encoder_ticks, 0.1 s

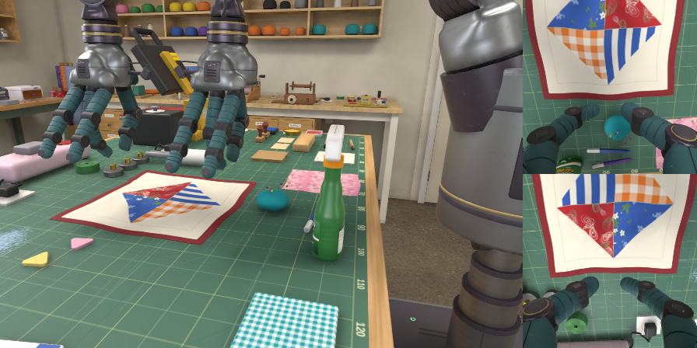R joints 62 41 -18 66 7 54 -73, 272 -995 129, -1 -2 -100, 100 -6 -1, 37, tips 0 -34 232, 37 164 206, 0 31 234, -37 164 206. L joints -67 95 19 33 -27 71 78, 286 -695 127, 0 -4 -100, -100 6 0, 37, tips 0 34 232, 37 -164 207, 0 -31 234, -37 -164 207. Torso joints 233. Camera 1010 -418 336, -92 -25 -31, -26 97 0
2757,2517,1847,2796,2123,2659,1213,37,0,-34,232,37,164,206,0,31,234,-37,164,206,1285,3133,2268,2422,1740,2858,2936,37,0,34,232,37,-164,207,0,-31,234,-37,-164,207,233

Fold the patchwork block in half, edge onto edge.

2760,2532,1850,2787,2124,2654,1210,38,0,-34,232,37,164,206,0,31,234,-37,164,206,1285,3149,2267,2408,1743,2853,2936,37,0,34,232,37,-165,206,0,-32,234,-37,-165,206,233
